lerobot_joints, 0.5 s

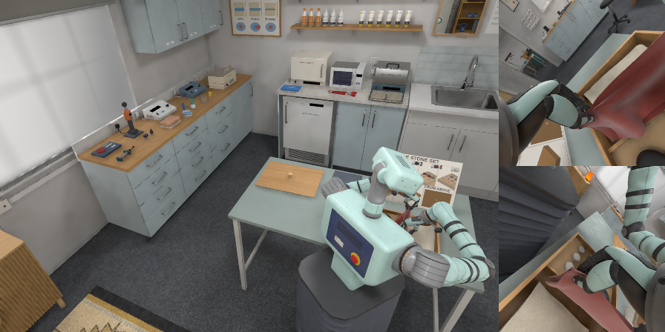R joints 65 22 -57 89 123 -95 -32, 385 63 141, 0 0 -100, -64 77 1, 2, tips 14 37 102, 17 51 106, 3 52 104. L joints 39 37 -19 96 87 -94 11, 537 187 139, -1 0 -100, -64 77 1, 2, tips 13 -28 105, 18 -43 106, 4 -42 105. Torso joints 290. Base. Camera -679 -561 1296, 31 76 -57, 90 -42 -6
{"right_j1.pos": 65.0, "right_j2.pos": 22.4, "right_j3.pos": -57.1, "right_j4.pos": 88.7, "right_j5.pos": 123.2, "right_j6.pos": -94.7, "right_j7.pos": -31.7, "right_grip.pos": 3, "right_thumb_x.pos": 14.0, "right_thumb_y.pos": 36.5, "right_thumb_z.pos": 102.0, "right_index_x.pos": 17.2, "right_index_y.pos": 50.7, "right_index_z.pos": 105.9, "right_middle_x.pos": 3.1, "right_middle_y.pos": 51.6, "right_middle_z.pos": 104.3, "left_j1.pos": 39.0, "left_j2.pos": 36.5, "left_j3.pos": -18.7, "left_j4.pos": 96.1, "left_j5.pos": 86.7, "left_j6.pos": -93.8, "left_j7.pos": 11.3, "left_grip.pos": 3, "left_thumb_x.pos": 13.4, "left_thumb_y.pos": -27.7, "left_thumb_z.pos": 104.9, "left_index_x.pos": 17.9, "left_index_y.pos": -43.3, "left_index_z.pos": 105.8, "left_middle_x.pos": 4.3, "left_middle_y.pos": -41.8, "left_middle_z.pos": 104.9, "t1.pos": 290.2, "forward.pos": 0.0, "left.pos": 0.0, "turn_left.pos": 0.0}

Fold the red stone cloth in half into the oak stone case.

{"right_j1.pos": 59.5, "right_j2.pos": 23.8, "right_j3.pos": -55.8, "right_j4.pos": 78.8, "right_j5.pos": 122.3, "right_j6.pos": -96.6, "right_j7.pos": -45.1, "right_grip.pos": 0, "right_thumb_x.pos": 18.0, "right_thumb_y.pos": 65.5, "right_thumb_z.pos": 84.0, "right_index_x.pos": 16.4, "right_index_y.pos": 23.1, "right_index_z.pos": 91.6, "right_middle_x.pos": 3.7, "right_middle_y.pos": 41.5, "right_middle_z.pos": 99.4, "left_j1.pos": 42.5, "left_j2.pos": 26.2, "left_j3.pos": -22.6, "left_j4.pos": 80.4, "left_j5.pos": 75.4, "left_j6.pos": -83.3, "left_j7.pos": 1.5, "left_grip.pos": 0, "left_thumb_x.pos": 18.4, "left_thumb_y.pos": -67.8, "left_thumb_z.pos": 81.8, "left_index_x.pos": 14.7, "left_index_y.pos": -17.2, "left_index_z.pos": 90.6, "left_middle_x.pos": 4.1, "left_middle_y.pos": -29.5, "left_middle_z.pos": 97.5, "t1.pos": 290.2, "forward.pos": -0.1, "left.pos": 0.1, "turn_left.pos": 0.0}
